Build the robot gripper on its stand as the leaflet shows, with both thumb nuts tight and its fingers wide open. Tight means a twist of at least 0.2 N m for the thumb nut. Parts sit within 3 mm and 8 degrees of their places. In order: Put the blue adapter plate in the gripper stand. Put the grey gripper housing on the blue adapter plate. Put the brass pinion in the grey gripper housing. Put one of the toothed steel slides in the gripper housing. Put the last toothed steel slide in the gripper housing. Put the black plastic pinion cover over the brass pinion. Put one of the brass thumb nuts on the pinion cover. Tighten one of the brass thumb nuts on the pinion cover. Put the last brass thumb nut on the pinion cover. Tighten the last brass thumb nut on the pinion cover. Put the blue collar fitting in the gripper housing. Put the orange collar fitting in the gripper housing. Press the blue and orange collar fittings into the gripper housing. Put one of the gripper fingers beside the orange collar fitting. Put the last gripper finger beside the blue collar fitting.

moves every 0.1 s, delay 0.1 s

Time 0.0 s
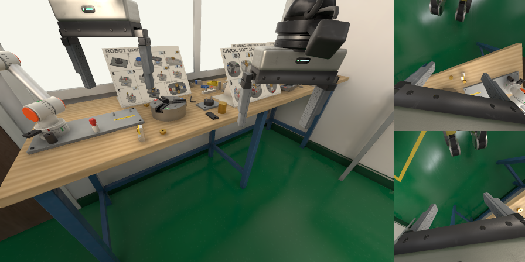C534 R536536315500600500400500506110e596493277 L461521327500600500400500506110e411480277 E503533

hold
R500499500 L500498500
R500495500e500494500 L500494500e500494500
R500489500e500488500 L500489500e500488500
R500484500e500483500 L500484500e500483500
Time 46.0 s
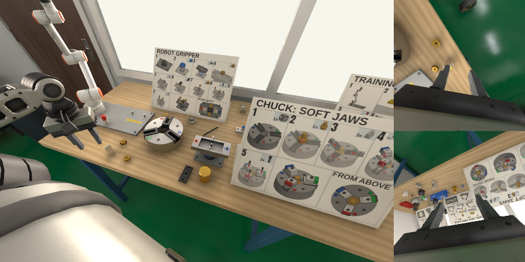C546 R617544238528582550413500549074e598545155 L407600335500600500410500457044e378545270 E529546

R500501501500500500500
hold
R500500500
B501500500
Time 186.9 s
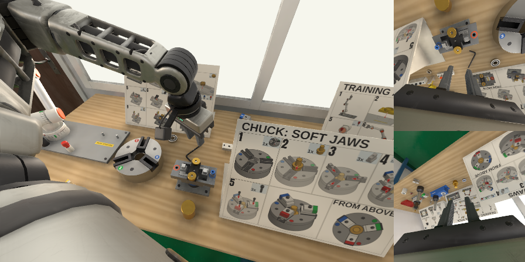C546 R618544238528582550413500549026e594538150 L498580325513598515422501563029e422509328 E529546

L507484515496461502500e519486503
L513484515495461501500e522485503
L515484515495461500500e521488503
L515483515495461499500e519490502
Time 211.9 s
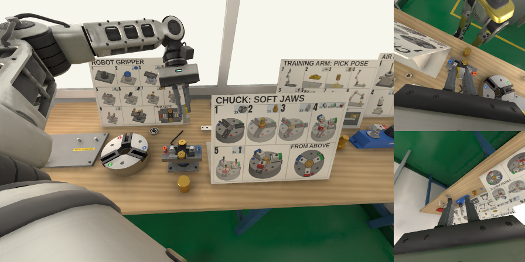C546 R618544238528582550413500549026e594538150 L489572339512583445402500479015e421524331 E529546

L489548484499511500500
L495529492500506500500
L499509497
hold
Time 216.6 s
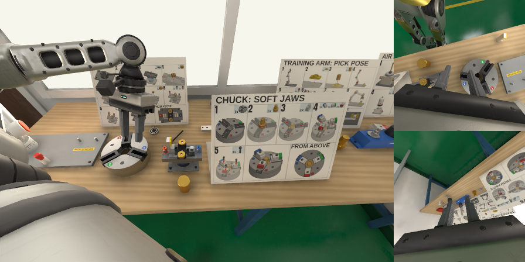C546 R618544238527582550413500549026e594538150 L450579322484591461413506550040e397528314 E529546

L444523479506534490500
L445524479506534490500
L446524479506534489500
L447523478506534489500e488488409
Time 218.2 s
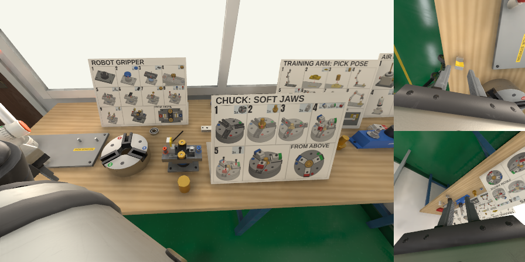C546 R618544238528582550413500549026e594538150 L391606299500600500526500597040e383510239 E529546

L500520500e494505513
L500520500
L500520500
L500513500
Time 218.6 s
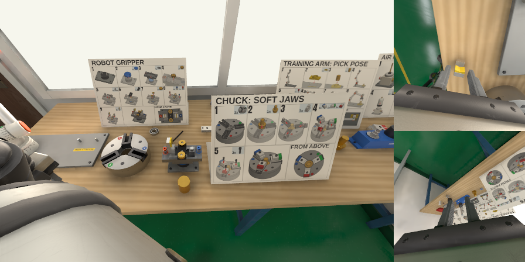C546 R618544238528582550413500549026e593538150 L391615299500600500524500597040e381511246 E529546

L500505500
hold
hold
L500500500500500500460
hold
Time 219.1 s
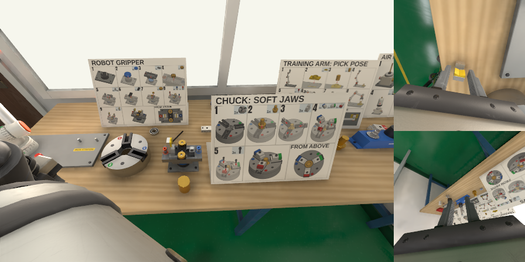C546 R618544238528582550413500549026e593538150 L391617299500600500524500597040e380513248 E529546

hold
hold
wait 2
L500496500
L502489501
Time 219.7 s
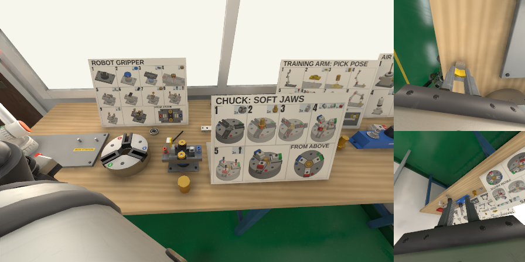C546 R618544238528582550413500549026e593538150 L391617299500600500524500597021e380513248 E529546

L510475506500499500500
L521463512500498500500e505490493
L533465519500497500500e500496503
L543473525500497500500e494502520
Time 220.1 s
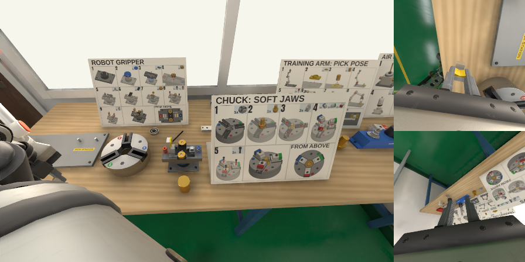C546 R618544238528582550413500549026e594538150 L397604303499600500522500598021e382509246 E529546

L548478528500497500500e492507534
L549479528500496500500e492512541
L549479528500496499500e494516546
L549480528500496499500e497519552
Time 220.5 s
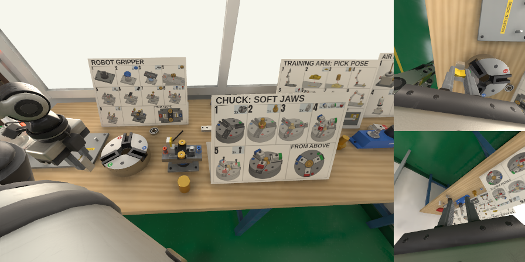C546 R618544238528582550413500549026e594538150 L419594315499600500517500599021e379512259 E529546

L549482526500496500500e502522557
L551482523500496500500e508524560
L554481515500496499500
L555481508501496499500
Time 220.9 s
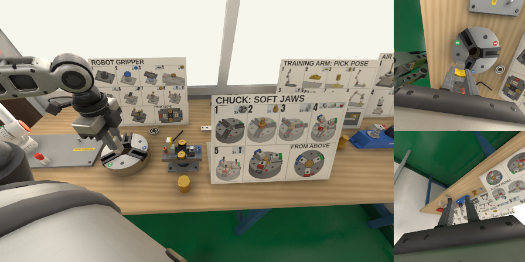C546 R618544238528582550413500549026e594538150 L441586325499600500511500599021e380521284 E529546

L556482503500496500500
L557483501500496500500
L558489500500496500500
L558497498500496500500e554517550
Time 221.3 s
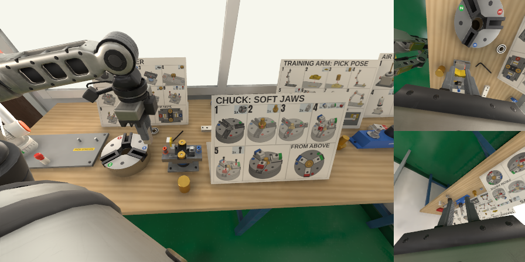C546 R618544238528582549413500549026e594538150 L466578326499600500505500600021e394533310 E529546

L556509499500497500500
L551521499500497499500
L541533499500497499500
L530537499
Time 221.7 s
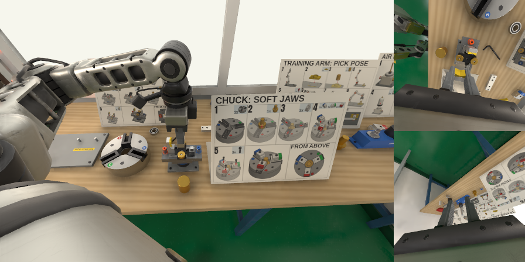C546 R618544238528582549413500549026e594538150 L490583326499600500499500600021e417541328 E529546

L516525499
hold
hold
hold
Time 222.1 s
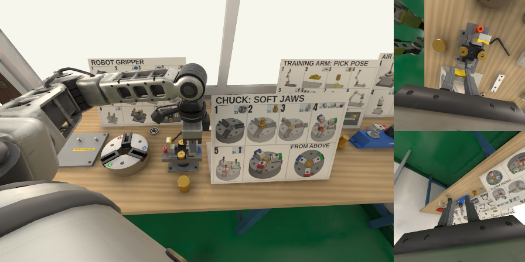C546 R618544238528582550413500549026e594538150 L496592326499600500499500600021e425547331 E529546

L499500511
L498500520500499500500
L498500517
L499500510
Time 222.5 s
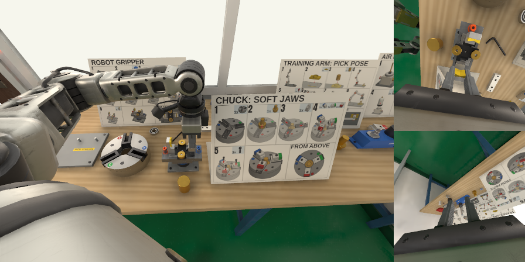C546 R618544238528582550413500549026e594538150 L495592331499600500498500600021e424546330 E529546

L500502504
L500505501
L500508500
L500509500
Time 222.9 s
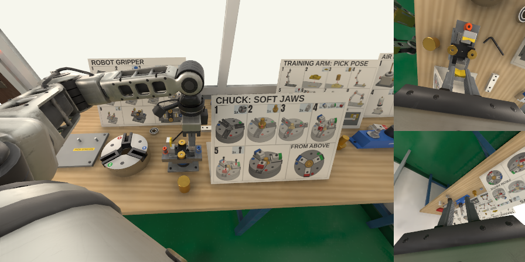C546 R618544238528582550413500549026e594538150 L495593333499600500498500600021e424546330 E529546

L500507500
hold
hold
hold
L500504500
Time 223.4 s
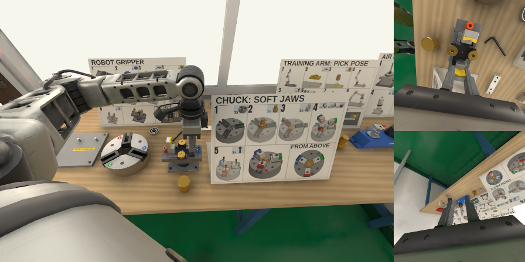C546 R618544238528582550413500549026e594538150 L495596333500600500498500600021e424548330 E529546

L500508500
L500509500
L500512500
L499512500
